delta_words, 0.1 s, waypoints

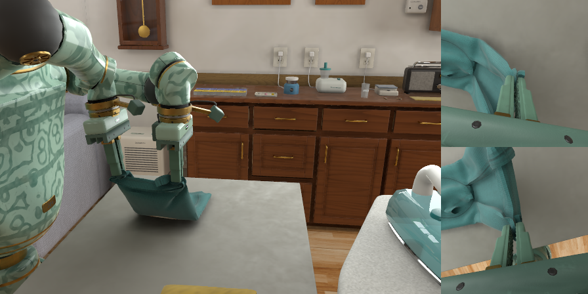R -223 315 805, 14 99 -3, -20 0 -98, 7. L -92 320 781, 0 100 1, -17 1 -99, 4. Base. Camera 487, 0 31 95, 100 0 0

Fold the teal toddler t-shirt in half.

R down 1 near 1 tipaway 0 open 1 L right 0 tipaway 0 close 2 B501527500
